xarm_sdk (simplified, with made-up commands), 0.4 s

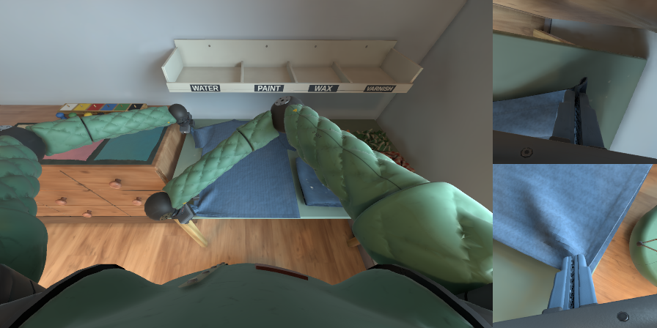R 416 226 800, 32 -23 -92, -77 -63 -11, 2. L 907 337 820, 46 2 -89, 89 0 46, 4. Base. Head 0 52. Camera 139 7 1482, 61 0 -79, 0 -100 0
right.set_servo_cartesian([416.1, 225.8, 799.8, -173.2, -22.5, -53.2])
right.set_gripper_position(16)
left.set_servo_cartesian([907.4, 337.2, 819.5, 152.6, -0.9, 90.5])
left.set_gripper_position(28)
base.move(0.0, 0.0, 0.0)
head.move(0.0, 51.9)

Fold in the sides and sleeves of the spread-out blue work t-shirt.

right.set_servo_cartesian([416.7, 207.1, 816.9, -168.4, -16.1, -54.8])
right.set_gripper_position(0)
left.set_servo_cartesian([905.5, 292.7, 854.1, 142.6, -5.8, 90.0])
left.set_gripper_position(4)
base.move(0.0, 0.1, 0.0)
